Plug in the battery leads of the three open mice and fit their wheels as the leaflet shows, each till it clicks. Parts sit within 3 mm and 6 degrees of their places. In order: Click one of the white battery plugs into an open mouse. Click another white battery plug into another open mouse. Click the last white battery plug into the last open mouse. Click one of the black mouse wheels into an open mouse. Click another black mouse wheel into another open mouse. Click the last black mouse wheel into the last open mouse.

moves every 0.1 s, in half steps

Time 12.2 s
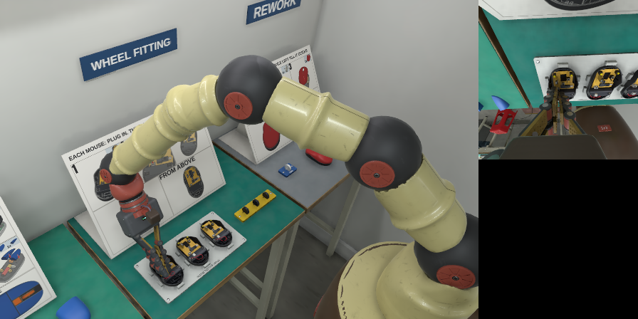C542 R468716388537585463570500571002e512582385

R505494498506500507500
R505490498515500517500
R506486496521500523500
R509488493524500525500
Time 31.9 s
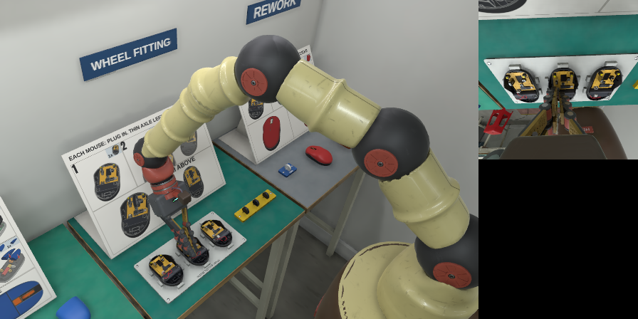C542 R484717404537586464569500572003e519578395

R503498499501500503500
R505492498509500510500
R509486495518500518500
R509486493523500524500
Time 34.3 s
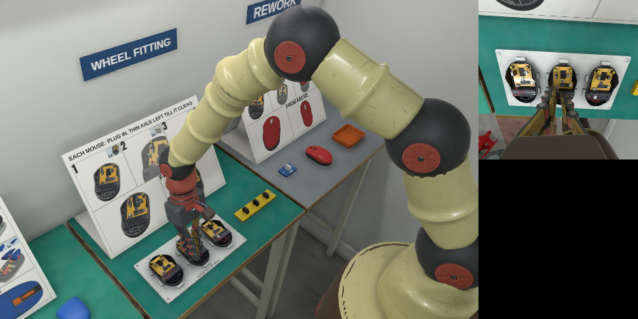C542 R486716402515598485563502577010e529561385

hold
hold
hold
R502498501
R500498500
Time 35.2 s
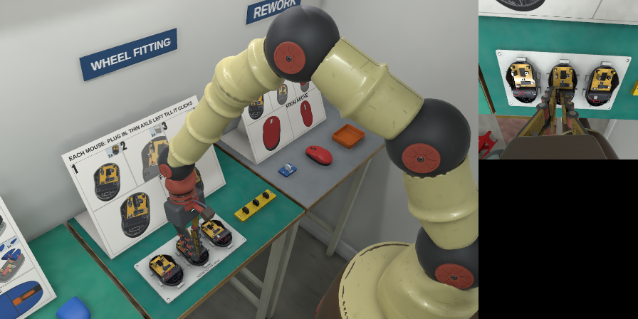C542 R486716402515598485563502578010e529561385

R504498502499500502495
R504498502500500500495
hold
hold
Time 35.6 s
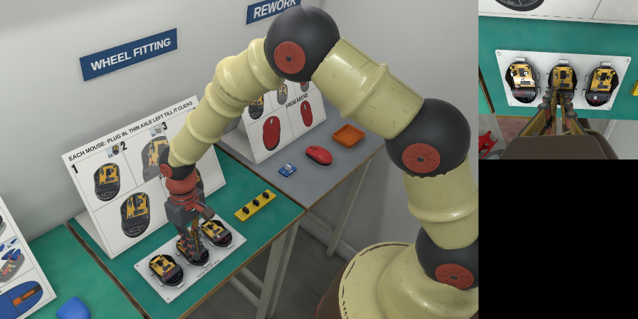C542 R486717402515598485563502578006e529561386

hold
R503496499
hold
R500494500495500496500
R497490503488502487500
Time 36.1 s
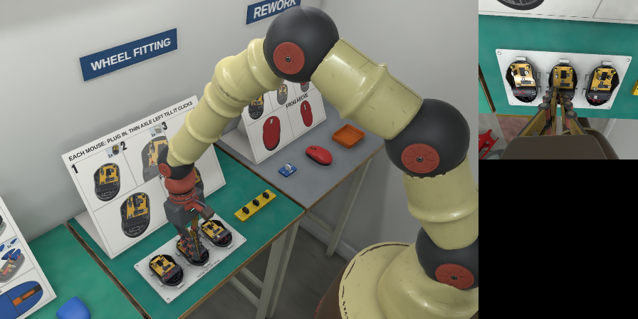C542 R486716402517597483563502577006e529562386

R493488506481504477500
R491494507477506471500
R491498507477508471500
R491502507477508471500
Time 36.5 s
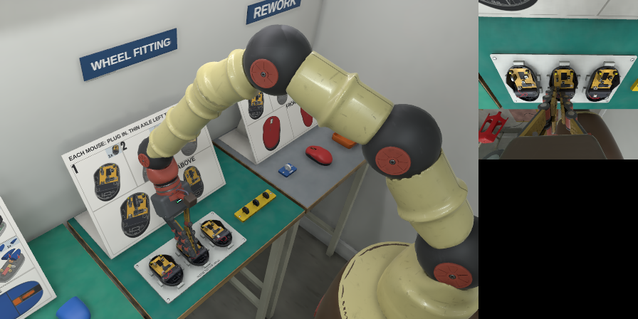C542 R484715403534589468567501574006e522572392

R496500505481506477500
R499498502490504487500
R502496501
hold
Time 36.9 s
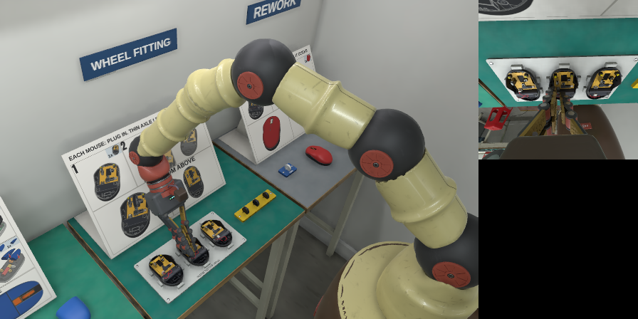C542 R483716404540584462569500573006e518579395

hold
hold
hold
R504500500
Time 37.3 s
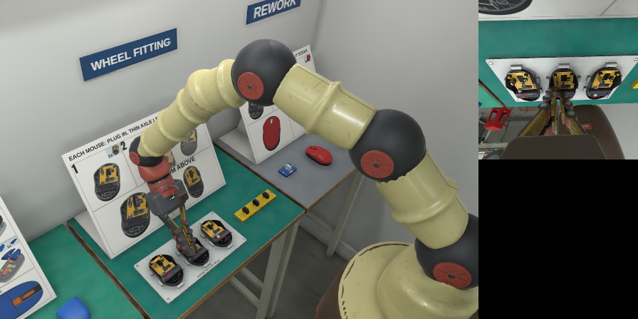C542 R483716404540584462569500573006e518580395

R504502500
R504502500
R504500500
R505500498
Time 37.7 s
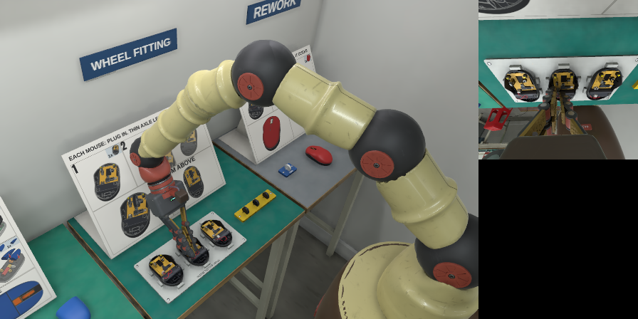C542 R483717404540584462569500573006e518580395

R505502498
hold
R504500500
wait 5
R501500503505500509500
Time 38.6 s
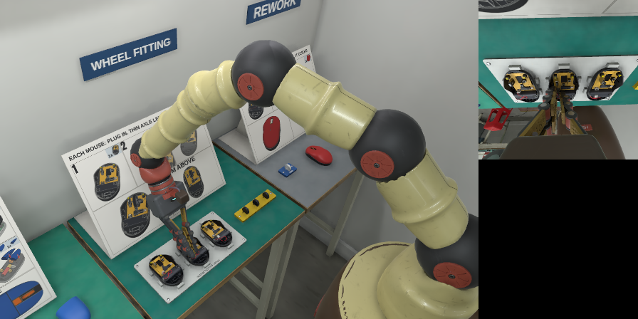C542 R483717404539584462569500573006e518580395

R500500504511502515500
R498502506516502519500
R498502504517500518500
R498502506513500512500
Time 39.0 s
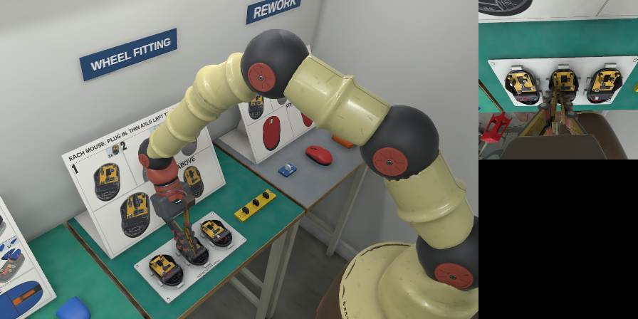C542 R483717404530590469569502572006e521573393

hold
R498500506
hold
hold
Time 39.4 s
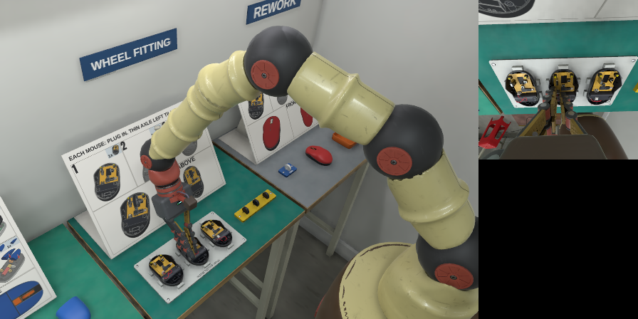C542 R483717404529591471569501572006e522572392

R498500504501500503504
hold
R501496503506500507500
R506488500515500517500
R516482498521500522500
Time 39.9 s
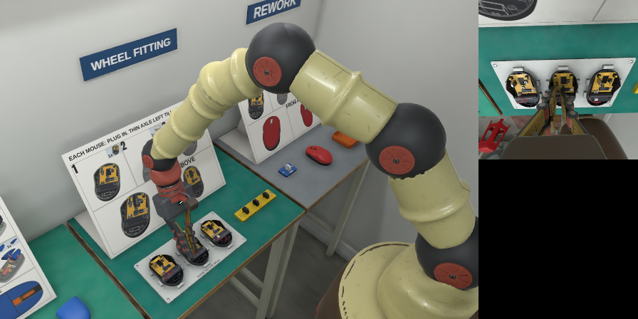C542 R483717404525594475569501572010e524569390

R523478501524500525500
R522486505520500519500
R513498505
R505510504
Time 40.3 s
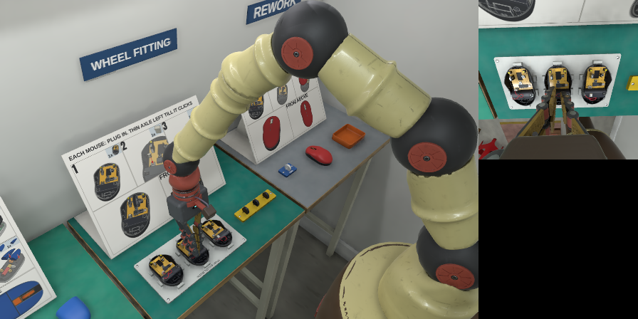C542 R487715404512598488569501572010e531560386

R498512504
R501508503
hold
hold
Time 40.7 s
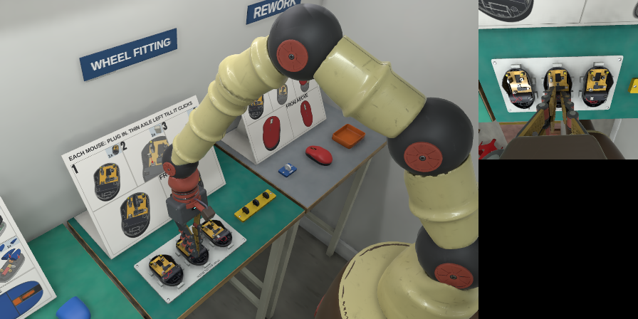C542 R486717405513598487569500572010e530561386

R502500501
R502500501500500500500
hold
hold
R504480502
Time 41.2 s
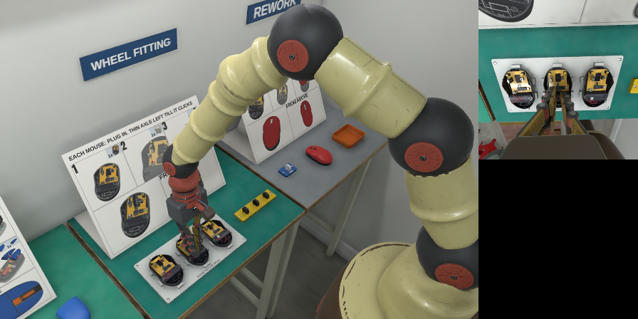C542 R486717405512598487569501572010e530561386

R509460504501500503500
R531460515511500511500
R558478528521502522500
R573494538525502528500
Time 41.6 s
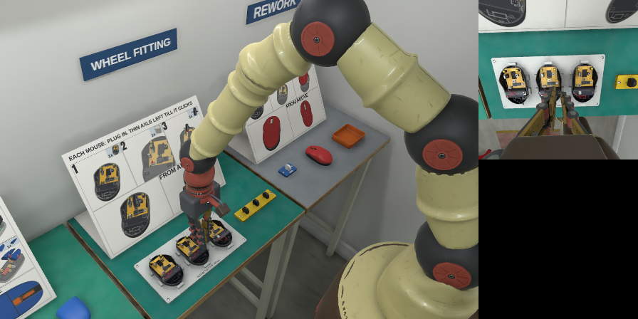C542 R493711409503600496569501572010e538553384

R571500542527502528500
R555512535525502523500e531486504
R539522522522500520500
R520520510514500514500
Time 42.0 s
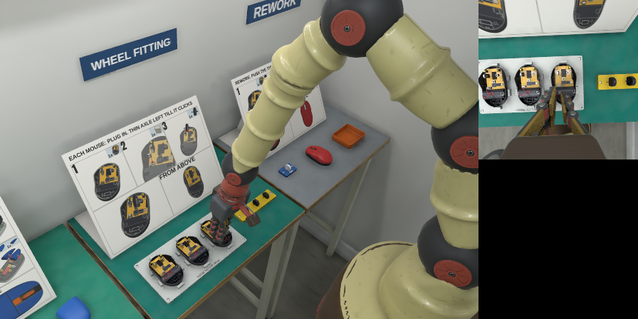C542 R503715415487598512570501572010e546549384

R510510502
hold
hold
R500498500502500501500
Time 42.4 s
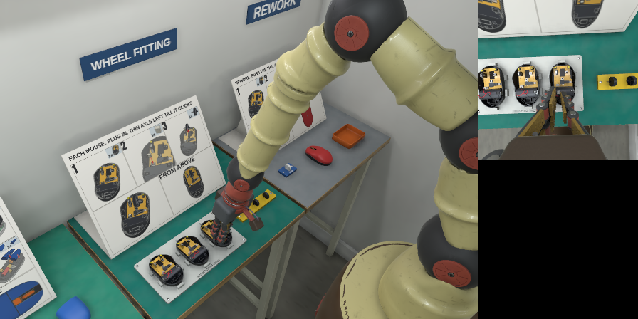C542 R503715415485598513570501572010e548551383

hold
hold
R504496500
R504498502
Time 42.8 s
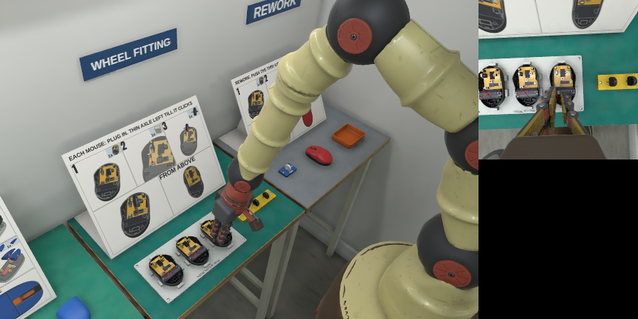C542 R503715415485598514570500572010e549551382

R506504502
R506508500
hold
hold
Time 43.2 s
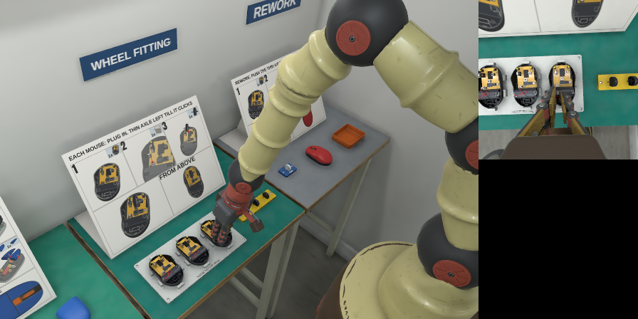C542 R503716415485598514570501572010e549552383

R504500500500502500495
R504500500500502500495
R504500500498500499495
hold
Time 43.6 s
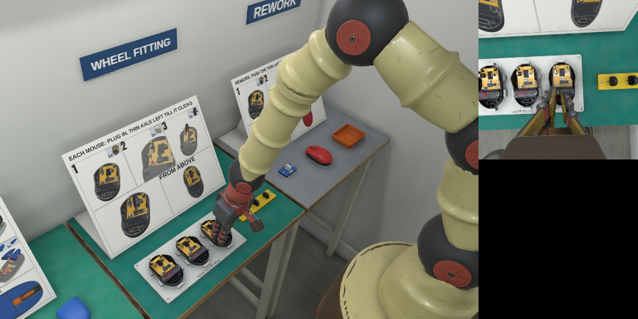C542 R504716415485598514570501571010e549552383

hold
hold
hold
hold
